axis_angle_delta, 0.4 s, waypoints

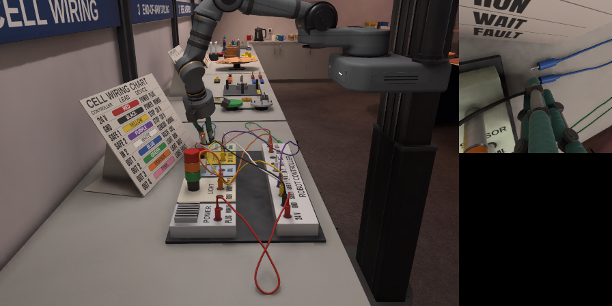R 565 -44 31, -14 -34 -93, 63 -75 19, 16. Base. Camera 458 1173 475, 3 -93 -37, -100 -2 -2

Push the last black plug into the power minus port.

position: 0.8 4.1 14.8; rotation: 0.31 -0.90 -0.31 16.7; gripper: 0.9
